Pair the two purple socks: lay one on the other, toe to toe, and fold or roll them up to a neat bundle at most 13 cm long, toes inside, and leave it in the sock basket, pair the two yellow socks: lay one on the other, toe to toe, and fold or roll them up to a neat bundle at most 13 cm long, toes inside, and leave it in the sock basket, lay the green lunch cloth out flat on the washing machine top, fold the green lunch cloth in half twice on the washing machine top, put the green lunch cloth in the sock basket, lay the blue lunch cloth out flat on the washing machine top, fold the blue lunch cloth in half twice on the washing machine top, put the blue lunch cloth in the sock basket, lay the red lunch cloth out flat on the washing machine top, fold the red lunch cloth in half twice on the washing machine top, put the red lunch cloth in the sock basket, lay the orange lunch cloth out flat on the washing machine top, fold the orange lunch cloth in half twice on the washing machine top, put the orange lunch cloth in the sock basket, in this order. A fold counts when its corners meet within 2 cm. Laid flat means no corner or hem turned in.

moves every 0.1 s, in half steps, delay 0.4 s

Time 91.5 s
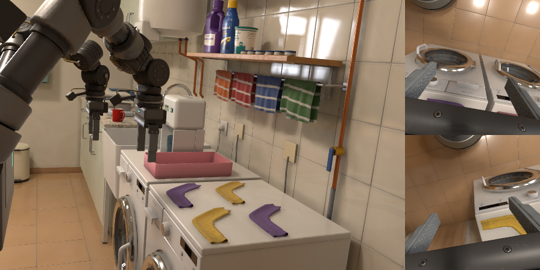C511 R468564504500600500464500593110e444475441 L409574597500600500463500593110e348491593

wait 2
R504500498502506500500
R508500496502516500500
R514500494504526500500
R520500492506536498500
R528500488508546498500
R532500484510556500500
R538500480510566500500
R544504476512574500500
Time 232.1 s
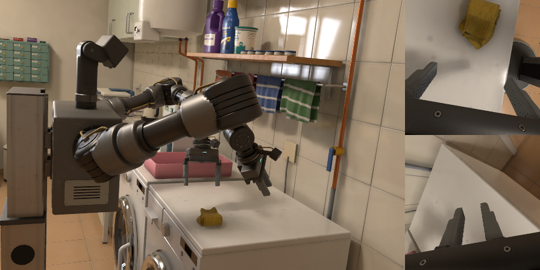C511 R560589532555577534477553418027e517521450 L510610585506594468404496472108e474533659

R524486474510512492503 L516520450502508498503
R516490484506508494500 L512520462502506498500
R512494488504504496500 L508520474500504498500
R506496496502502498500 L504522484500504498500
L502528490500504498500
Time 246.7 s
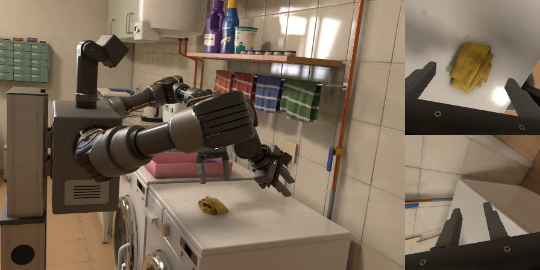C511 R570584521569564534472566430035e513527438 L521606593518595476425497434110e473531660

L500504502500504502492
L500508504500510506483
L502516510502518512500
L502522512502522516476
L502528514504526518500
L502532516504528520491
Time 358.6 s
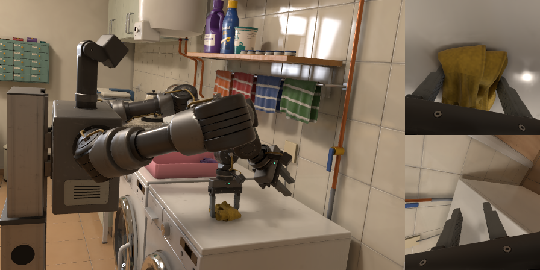C511 R570584521569564534472566430034e513528438 L531631577505599486406500466073e487538630

hold
L498500500500500500497
hold
L500500500500500500497
hold
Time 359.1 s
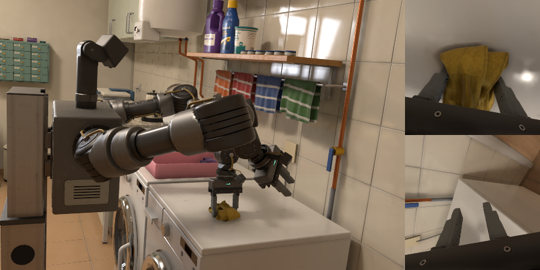C511 R570584521569564534472566430034e513528438 L531631577505599486406500466067e487538630

hold
hold
L500500500500500500497
hold
L498500500500500500497
hold
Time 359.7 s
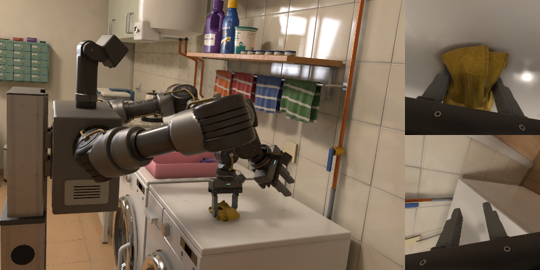C511 R570584521569564534472566430034e513528438 L531631577505599486406500466061e487538629

L500500500500500500497
hold
L500500502500500500497
hold
hold
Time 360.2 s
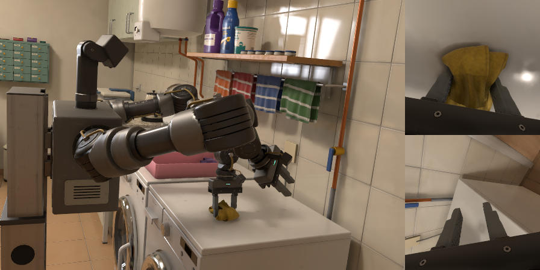C511 R570584521569564534472566430034e513528438 L530631577505599486406500466052e487538629

hold
L500500500
hold
hold
hold
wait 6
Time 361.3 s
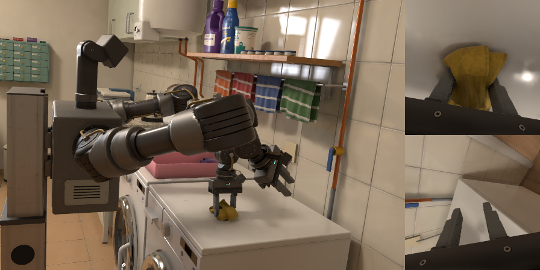C511 R570584521569564534472566430034e513528438 L531631577505599486406500466050e487538630

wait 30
L500500500498500500497
hold
hold
L498500500500500500497
hold
L500500500500500500497
hold
L500500500500500500497
hold
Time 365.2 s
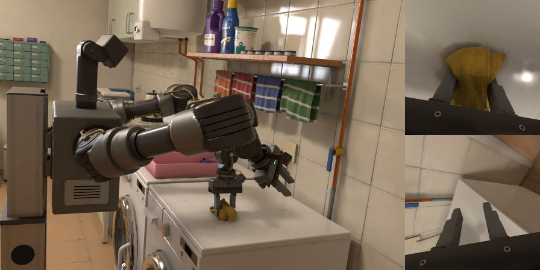C511 R570584521569564534472566430034e513528438 L530631577505599485406500466044e487538630

L500500500500500500497
hold
hold
L498500500500500500497
hold
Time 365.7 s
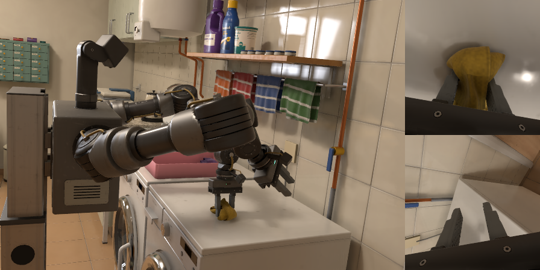C511 R570584521569564534472566430034e513528438 L531631577505599485406500466035e487538630

L500500500500500500497
hold
L500500502500500500497
hold
L500500500500500500497
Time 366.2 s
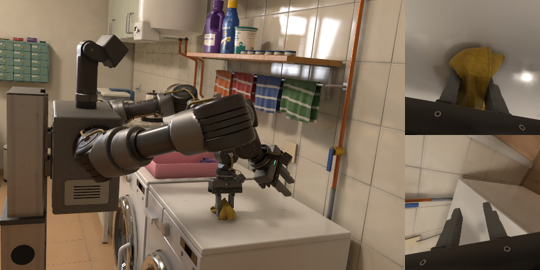C511 R570584521569564534472566430034e513528438 L530631577505599485406500466030e487538630

L500500500
hold
hold
L500500500500500500497
hold
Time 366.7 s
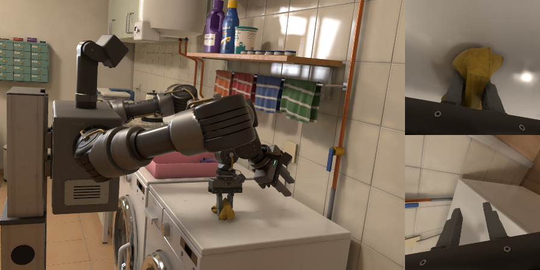C511 R570584521569564534472566430034e513528438 L531631577505599485406500466025e487538630

L500500500500500500497
hold
L500500500500500500497
hold
L498500500500500500497
hold
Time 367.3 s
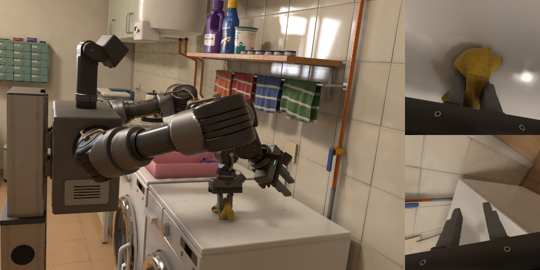C511 R570584521569564534472566430034e513528438 L531631577505599485406500466021e487538630

L500500500500500500497
hold
L500500500500502500497
hold
L500500500500500500497
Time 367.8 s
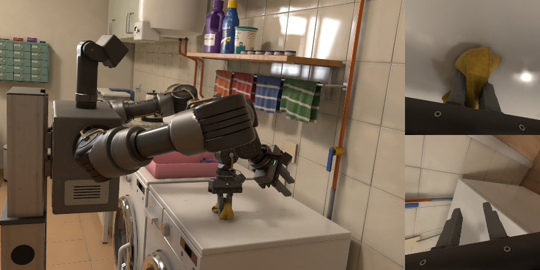C511 R570584521569564534472566430034e513528438 L530631577505599485406500466017e487538630

hold
L500500502500500500497
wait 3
L500496502500498500500
L500490504
L500482506500496498500
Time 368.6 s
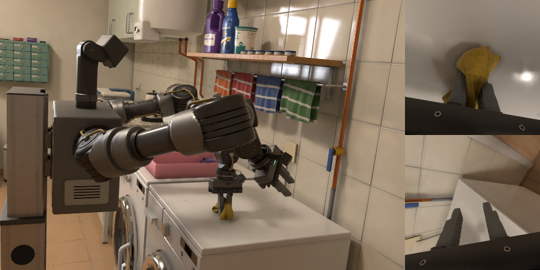C511 R570584521569564534472566430034e513528438 L531631577505599485406499467016e487538630

L500476508498496498500
L500470512498494498500
L498466514498494500500
L500464514498492500500
L500464514498492500500
L500468512498494500500
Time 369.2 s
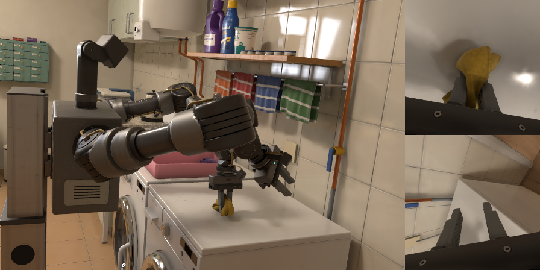C511 R570584521569564534472566430034e513528438 L531626579506599484407500464016e486535633

L500472510498496500500
L500478508498496500500
L500486506
L500494504500498500500
L500498502500500500497
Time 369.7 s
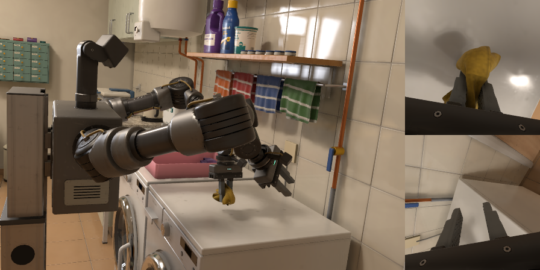C511 R570584521569564534472566430034e513528438 L531618582507598483409500459016e484531636

Le498494498
hold
hold
hold
hold
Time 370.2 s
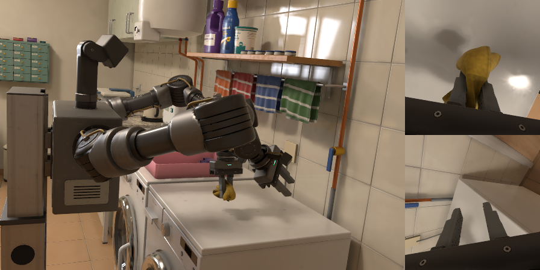C511 R570584521569564534472566430034e513528438 L531616583507598482409499458016e482529637

hold
L498498506500496498500
L498494512
L494488524500492500500
L492484534500490500500
L490482546498484500500
L488480554498482500500
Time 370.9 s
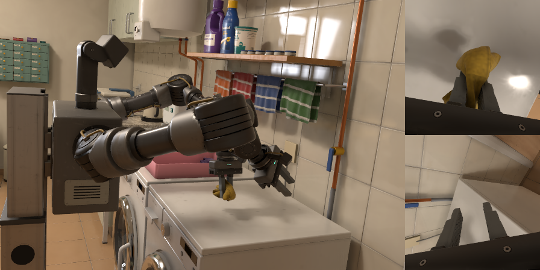C511 R570584521569564534472566430034e513528438 L531616584509598483410500456016e482529638

L487476564498480500500
L487472570498478500500
L485470578498474498500
L483472582498474498497
L483472588500472500500
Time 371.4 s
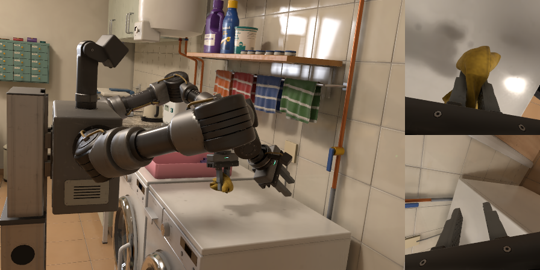C511 R570584521569564534472566430034e513528438 L528611596511598483417499445016e476526649

L485472590498472500500
L485474592498470500500e448486554
L485478592498470500497
L485478592498470500500
L485484590498470500500
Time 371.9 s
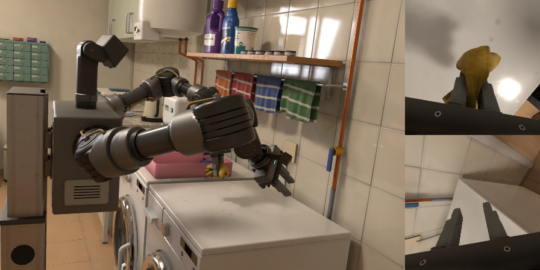C511 R570584521569564534472566430034e513528438 L524603617516597484432499427016e465523666

L487488588500470500500
L491492586500472500500
L493496586500472500497
L495498590500472500500
L497500596500470498500e466506526
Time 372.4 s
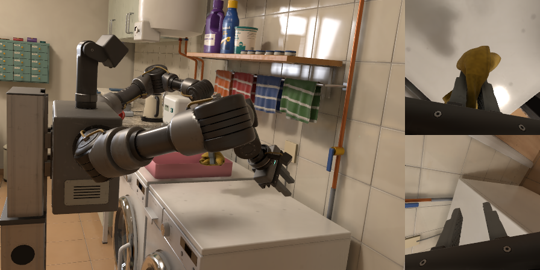C511 R570584521569564534472566430034e513528438 L521599638520597487451498413015e454522676

L501500604498470498500e468506524
L503502610498468500500
L505502610500466500497
L507502606500466500500
L507502604500468500500
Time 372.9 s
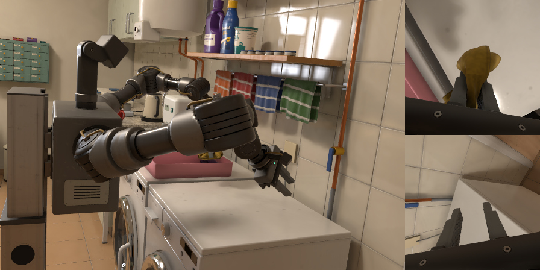C511 R570584521569564534472566430034e513528438 L519598661523597491474497403015e445524684

L509502596500470498500
L509502588502472498500
L511502574500474500497
L510504560500478500500
L510512548500480500500
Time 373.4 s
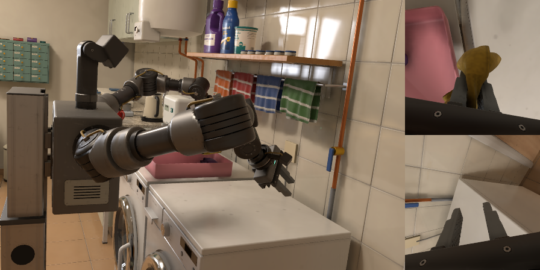C511 R570584521569564534472566430034e513528438 L521599690525597497504496400015e442527688

L508520540500482498500
L506530534500484498500
L504538532500484500500
L506546528500484500500
L508550522500488500500
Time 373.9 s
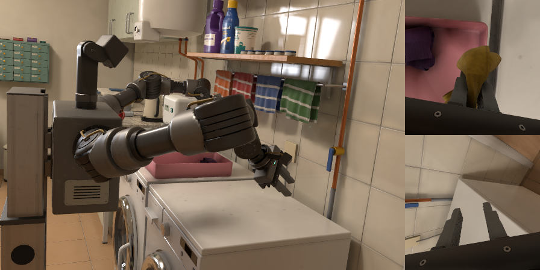C511 R570584521569564534472566430034e513528438 L523601705525597501522495403015e445530687

L508548518500492500500
L508542514500494500500
L508538508500496500497
L508534504
L508534504
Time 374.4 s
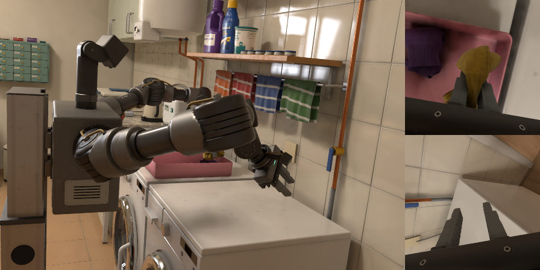C511 R570584521569564534472566430034e513528438 L525613712525597503534494406015e449538688

L508532504
L508532504
L508530504
L506528504
L506522502
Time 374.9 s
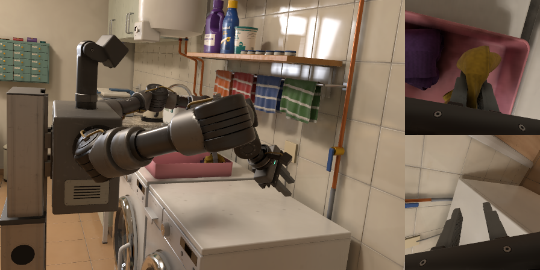C511 R570584521569564534472566430034e513528438 L527621714525597504536494407014e452543687

L504516502
L502510502
hold
hold
hold
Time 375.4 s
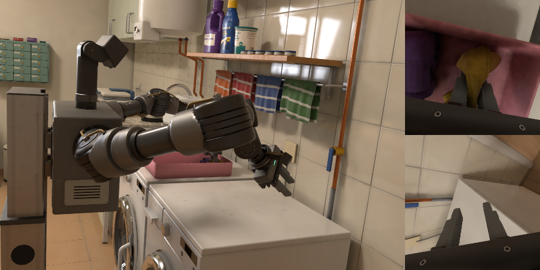C511 R570584521569564534472566430034e513528438 L529628714525597504535494407014e455549686

hold
hold
L500500500500500500511
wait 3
L500500500500500500513
hold
hold
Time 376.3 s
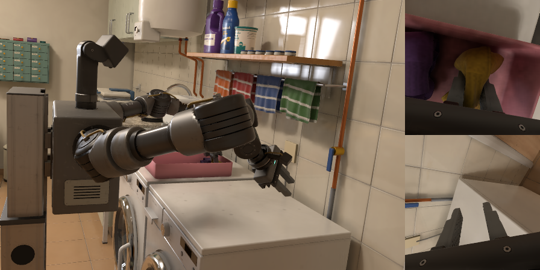C511 R570584521569564534472566430034e513528438 L529629715525597504535494407025e455549686

hold
L500500500500500498513
hold
hold
hold
L500498498500500500513
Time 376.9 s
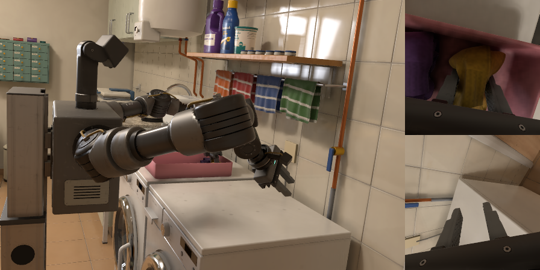C511 R570584521569564534472566430034e513528438 L529629715525597504535494407045e455549686

hold
hold
hold
L498496500
L498490500
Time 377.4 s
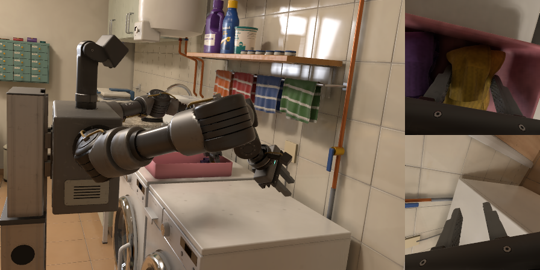C511 R570584521569564534472566430034e513528438 L529629715526597504535494407065e455549687

L496480498
L494468498500500498500
L490456496502500496500
L488450496502500496500
L488444496502500496500
L490444496502500496500e472460506
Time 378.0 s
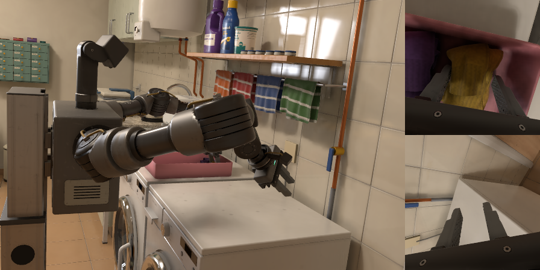C511 R570584521569564534472566430034e513528438 L528625714526596504535494407065e453547687

L490448496502498496500
L490452494502498496500
L492462496
L494472498500500498500
L496484500
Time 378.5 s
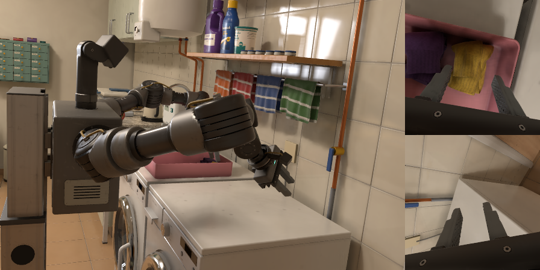C511 R570584521569564534472566430034e513528438 L525612713530595506536494407065e446538690

hold
hold
hold
R500500502 L500498496500498498497
R500498504502500498500 L500496490498496496494
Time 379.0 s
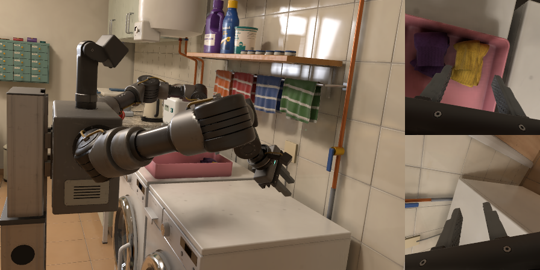C511 R570584521569564534472566430034e513528438 L524605713532595506536494407065e443535691

R500496508504500498500 L500490484498492492500
R500496510504500498500 L500486478496488488497
R500494516506502496500 L502480470494484484500
R500492520508502494500 L502478464494482482497
R502492522508500492500 L504476460492480480500
R504492524510500492500 L504472456492478478497
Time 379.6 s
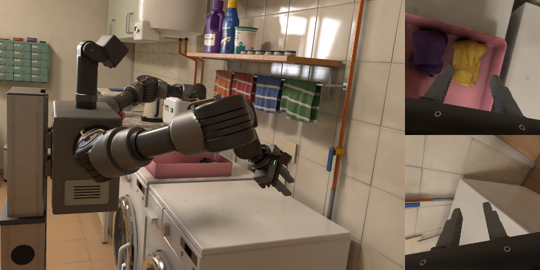C511 R570583522569563535473568431034e513528438 L524604711535593507539492408056e439535693

R504492528512500492500 L504470454490478476500
R502488532512500492500 L504470452490478474497
R502486536512500490500 L506470452490478474500
R502486538514500488500 L508468452490478472497
R504488538516502488500 L508468454490480472500
